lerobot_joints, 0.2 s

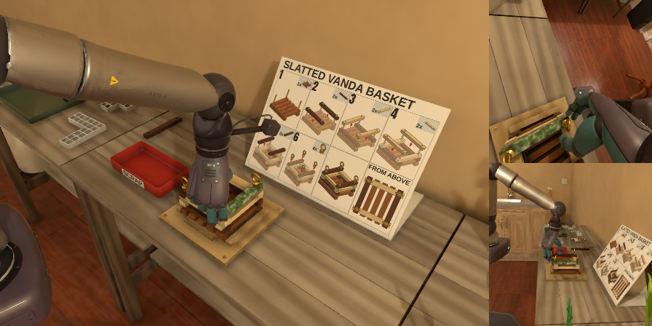R joints 46 30 44 98 -28 71 138, 489 -108 119, 27 37 -89, -61 -65 -46, 36, tips 15 21 124, 23 72 125, 6 73 126, -10 40 66, -21 39 59. Torso joints 580. Base. Camera 189 -617 672, 46 65 -61, 81 -58 -1
{"j1.pos": 46.1, "j2.pos": 29.6, "j3.pos": 43.5, "j4.pos": 97.6, "j5.pos": -28.0, "j6.pos": 70.8, "j7.pos": 138.0, "grip.pos": 38, "thumb_x.pos": 15.0, "thumb_y.pos": 21.1, "thumb_z.pos": 123.9, "index_x.pos": 23.5, "index_y.pos": 72.4, "index_z.pos": 125.4, "middle_x.pos": 5.9, "middle_y.pos": 72.5, "middle_z.pos": 125.6, "ring_x.pos": -9.6, "ring_y.pos": 40.0, "ring_z.pos": 65.9, "little_x.pos": -21.0, "little_y.pos": 39.2, "little_z.pos": 59.3, "t1.pos": 580.3, "forward.pos": 0.0, "left.pos": 0.0, "turn_left.pos": 0.0}

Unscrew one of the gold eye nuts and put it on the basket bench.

{"j1.pos": 41.7, "j2.pos": 28.9, "j3.pos": 37.2, "j4.pos": 96.4, "j5.pos": -18.7, "j6.pos": 71.7, "j7.pos": 167.1, "grip.pos": 38, "thumb_x.pos": 14.7, "thumb_y.pos": 21.1, "thumb_z.pos": 124.0, "index_x.pos": 23.4, "index_y.pos": 72.6, "index_z.pos": 125.4, "middle_x.pos": 5.9, "middle_y.pos": 72.5, "middle_z.pos": 125.7, "ring_x.pos": -9.6, "ring_y.pos": 40.2, "ring_z.pos": 65.6, "little_x.pos": -20.8, "little_y.pos": 39.1, "little_z.pos": 59.3, "t1.pos": 580.3, "forward.pos": -0.1, "left.pos": 0.0, "turn_left.pos": 0.0}
